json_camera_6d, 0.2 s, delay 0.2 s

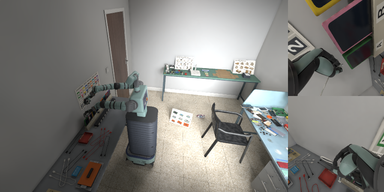R -635 98 1582, 7 98 -21, -99 9 8, 0, tips 14 34 90, 16 45 91, 5 38 54. L -726 255 1763, -22 74 -63, 97 11 -20, 1, tips 13 -31 104, 17 -45 105, 4 -45 105. Base. Camera 2147, -1 -83 -55
{"right": {"position": [-0.635, 0.098, 1.582], "rotation": [-0.097, -0.203, -0.974, -0.993, 0.089, 0.080], "gripper": 0.000, "thumb": [0.014, 0.034, 0.090], "index": [0.016, 0.045, 0.091], "middle": [0.005, 0.038, 0.054]}, "left": {"position": [-0.726, 0.255, 1.763], "rotation": [0.080, 0.662, 0.746, 0.972, 0.114, -0.205], "gripper": 0.001, "thumb": [0.013, -0.031, 0.104], "index": [0.017, -0.045, 0.105], "middle": [0.004, -0.045, 0.105]}, "base": [0.000, 0.000, 0.000]}

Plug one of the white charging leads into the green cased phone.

{"right": {"position": [-0.634, 0.100, 1.583], "rotation": [-0.097, -0.204, -0.974, -0.993, 0.088, 0.081], "gripper": 0.000, "thumb": [0.015, 0.039, 0.089], "index": [0.017, 0.042, 0.090], "middle": [0.005, 0.038, 0.054]}, "left": {"position": [-0.727, 0.258, 1.766], "rotation": [0.080, 0.660, 0.747, 0.970, 0.120, -0.210], "gripper": 0.000, "thumb": [0.015, -0.048, 0.097], "index": [0.017, -0.034, 0.100], "middle": [0.004, -0.040, 0.102]}, "base": [0.000, 0.000, 0.000]}
